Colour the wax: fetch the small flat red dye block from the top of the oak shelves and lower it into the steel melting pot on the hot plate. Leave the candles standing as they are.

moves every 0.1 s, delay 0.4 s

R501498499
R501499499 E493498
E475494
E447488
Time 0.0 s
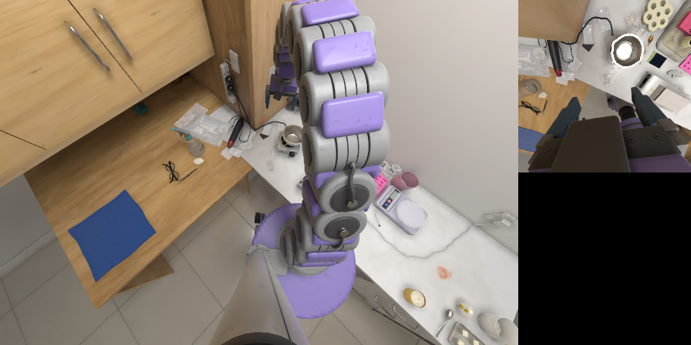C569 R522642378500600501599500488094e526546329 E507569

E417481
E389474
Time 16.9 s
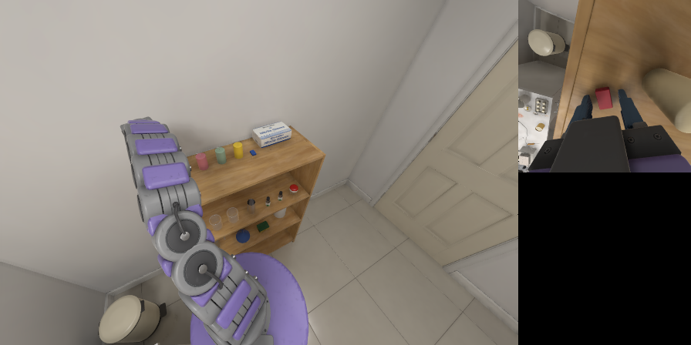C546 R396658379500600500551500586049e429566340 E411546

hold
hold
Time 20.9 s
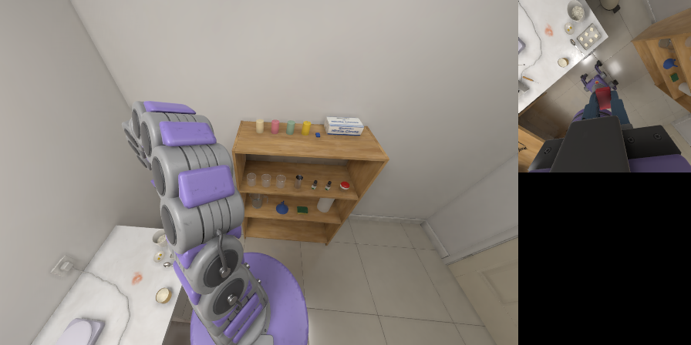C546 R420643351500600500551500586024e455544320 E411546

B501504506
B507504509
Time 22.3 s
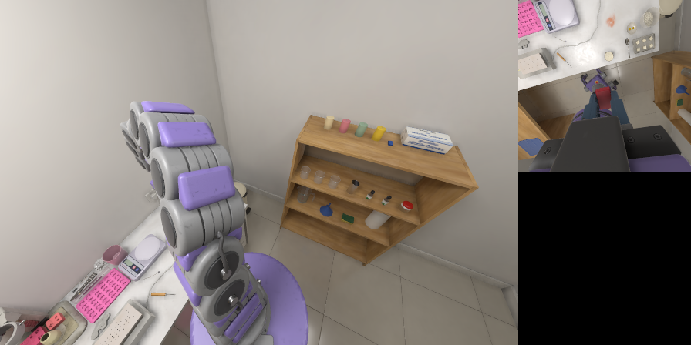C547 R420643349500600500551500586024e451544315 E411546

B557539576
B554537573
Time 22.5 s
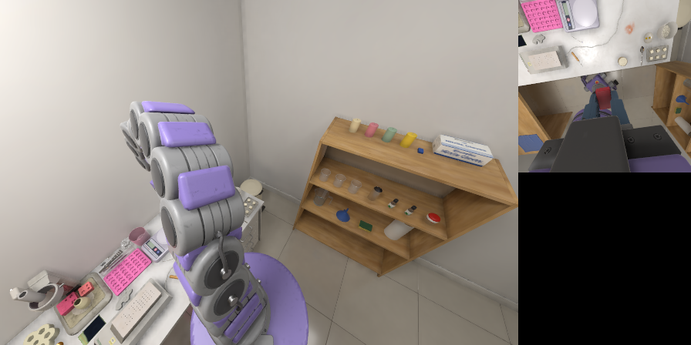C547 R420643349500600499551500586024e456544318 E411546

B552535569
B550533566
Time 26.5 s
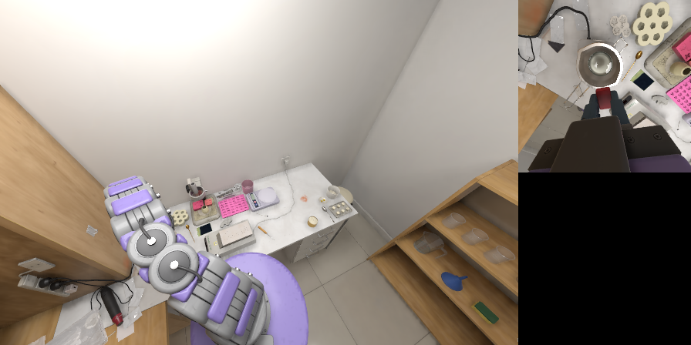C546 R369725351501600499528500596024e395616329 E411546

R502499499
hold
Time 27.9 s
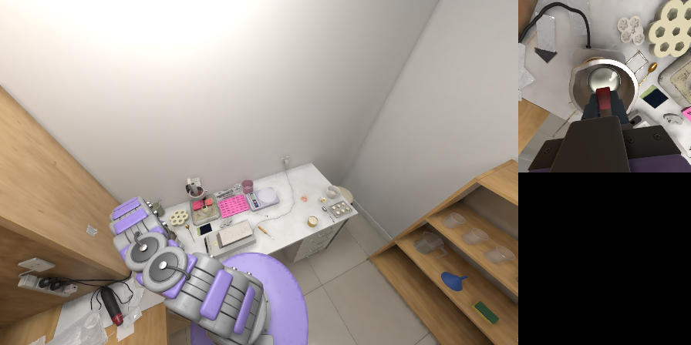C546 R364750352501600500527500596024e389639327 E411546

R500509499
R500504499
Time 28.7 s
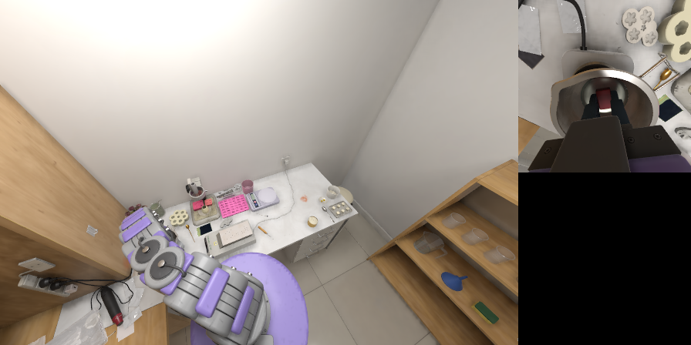C546 R364762352500600500527500596024e389651327 E411546

hold
hold
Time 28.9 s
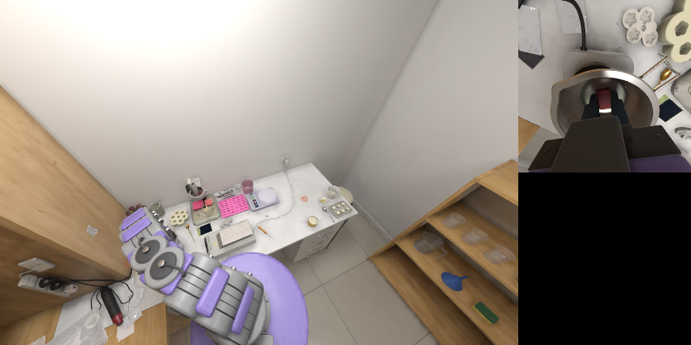C546 R364762352500600500527500596024e389651327 E411546

R501493499
R501484499
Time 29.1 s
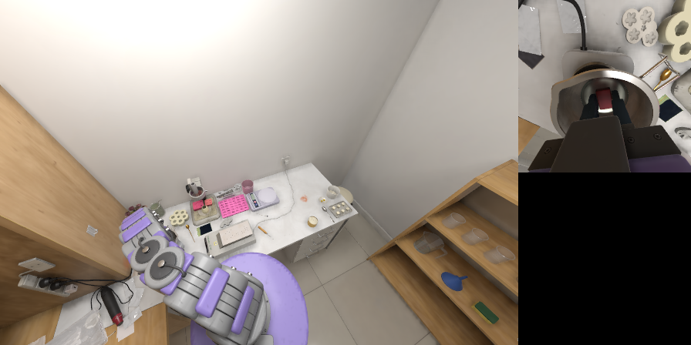C546 R364762352500600500527500596036e389651327 E411546

R500473500
R500465500
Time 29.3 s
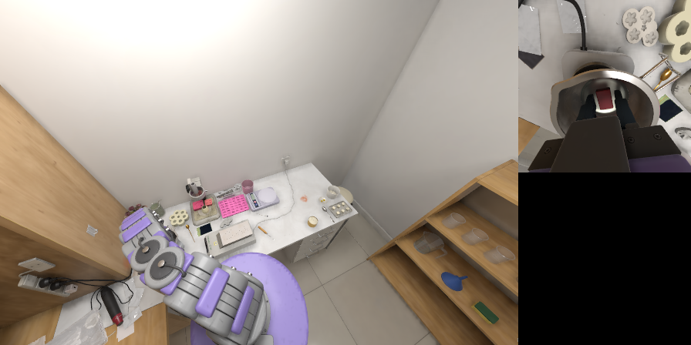C546 R364762352500600500527500596036e389651327 E411546

R503458498499500499540
R504449498499500499540
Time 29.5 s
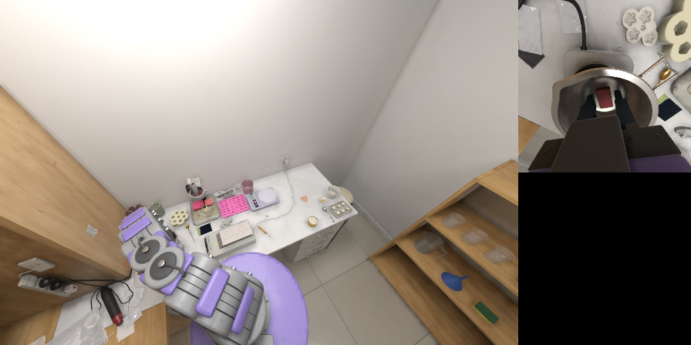C546 R364760351500600500527500596036e389648327 E411546

R506445497500500500540
R510445493500500500540
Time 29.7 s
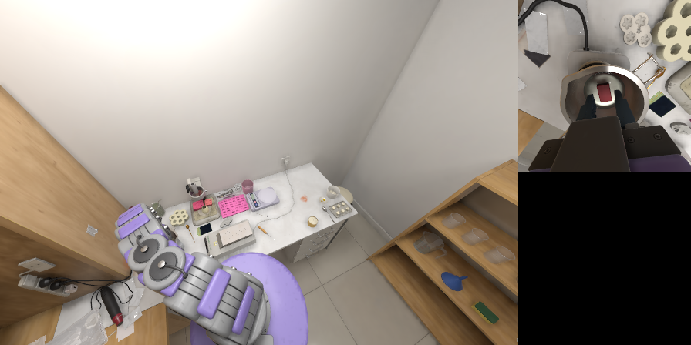C546 R363754352500600501527500596036e389645327 E411546

R514450491499500499536
R516458490
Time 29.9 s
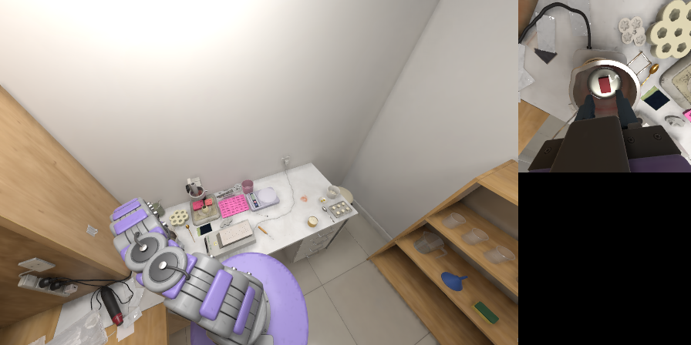C546 R364742351500600500527500596049e391631328 E411546

R517469489
R515476490500500499500
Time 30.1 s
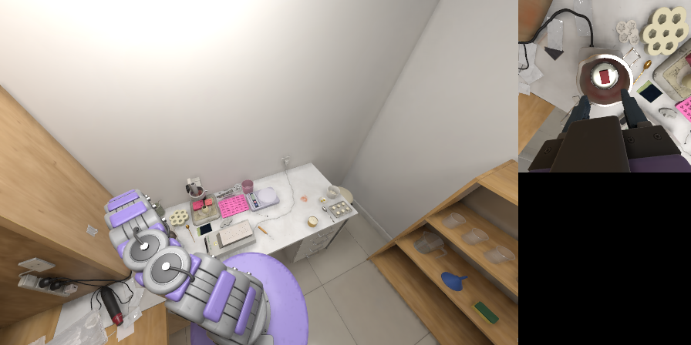C546 R366730350499600500527500596067e394618328 E411546

R513486492
R506493497
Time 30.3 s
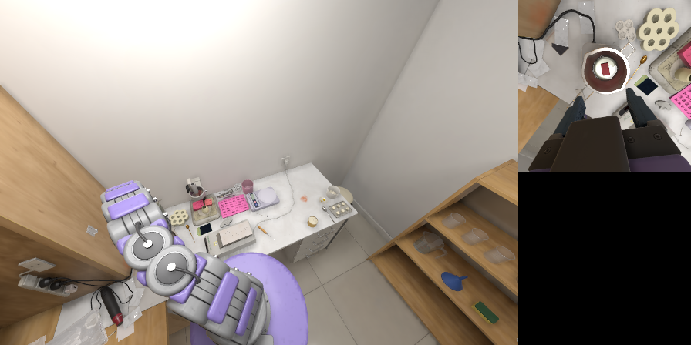C546 R368723348499600500526500596081e396613328 E411546

R503498498
hold
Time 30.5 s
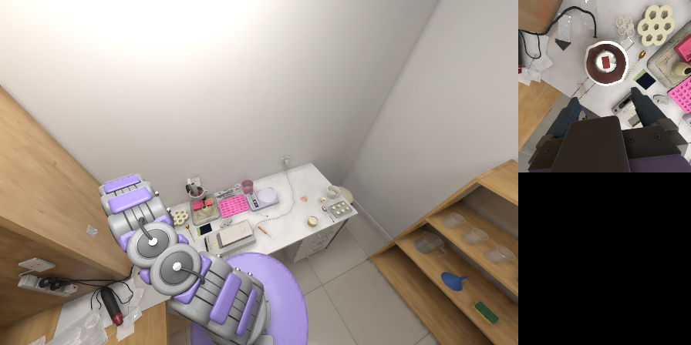C546 R372717346499600500526500596094e399605328 E411546

hold
hold
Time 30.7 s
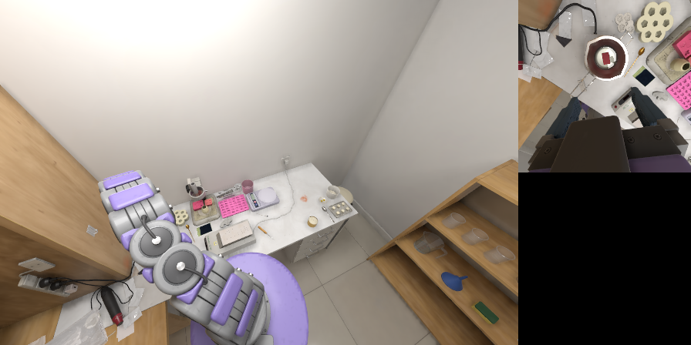C546 R373715345500600500526500596094e401601328 E411546

hold
hold
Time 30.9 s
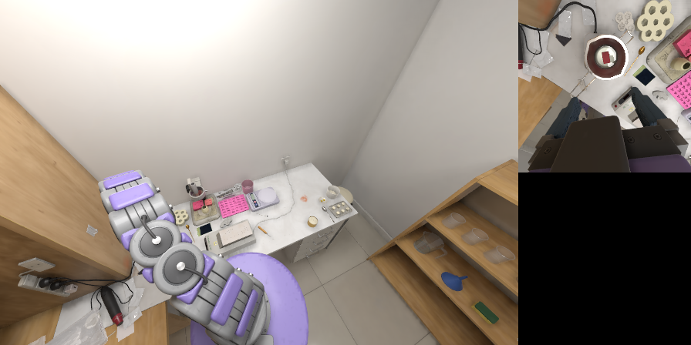C546 R374715345500600500526500596094e401601328 E411546

hold
hold
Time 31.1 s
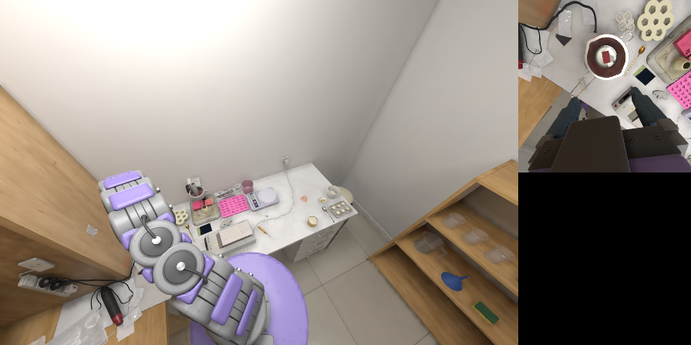C546 R374715345500600500526500596094e401601328 E411546

hold
hold
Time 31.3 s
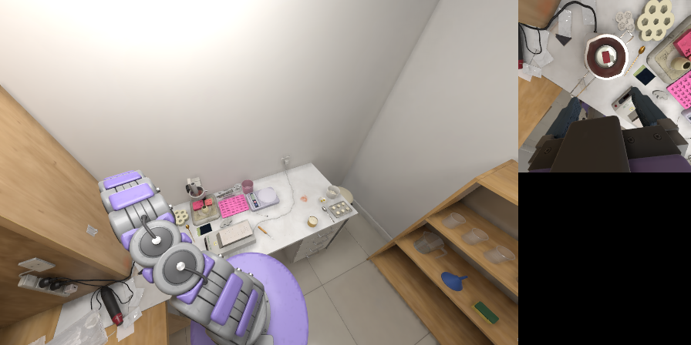C546 R374715345500600500526500596094e401601328 E411546

hold
hold
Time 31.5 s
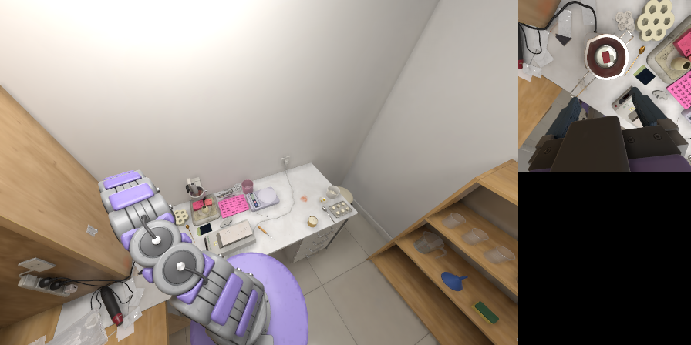C546 R374715345500600500526500596094e401601328 E411546

done
